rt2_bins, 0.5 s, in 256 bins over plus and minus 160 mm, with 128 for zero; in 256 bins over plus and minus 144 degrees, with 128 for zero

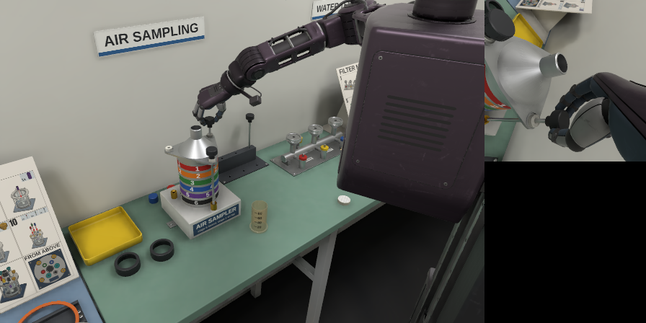R 537 -268 1048, 30 -29 -91, 71 71 1, 21, tips 13 21 104, 20 54 105, 5 55 105, -9 35 47, -18 35 43. Base. Camera 47 478 1487, 39 -75 -54, -88 -47 1

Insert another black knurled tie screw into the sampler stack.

0 128 128 124 128 128 128 236 128 128 128 128 128 128 128 128 128 128 128 128 128 128 128 128 128 128
